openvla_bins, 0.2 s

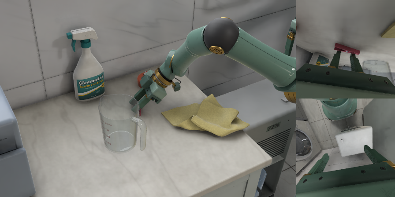R 541 -176 1518, -1 78 63, -87 30 -39, 110. L -46 23 1447, -67 65 35, 21 62 -76, 30. Camera 1750, 1 -78 -63

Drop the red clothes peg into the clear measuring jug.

128 128 128 128 128 128 255 129 128 128 128 128 128 69
